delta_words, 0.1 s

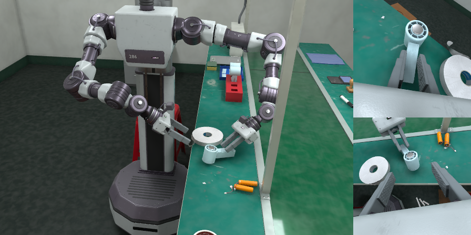R 43 685 1100, 83 56 1, 5 -6 -100, 83. L 196 765 1129, -77 55 -33, -39 0 92, 24. Camera 1562, 0 48 88, 100 -1 0

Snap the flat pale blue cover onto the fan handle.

R left 1 up 1 away 1 tipaway 0 L up 5 away 1 tipaway 0 close 24
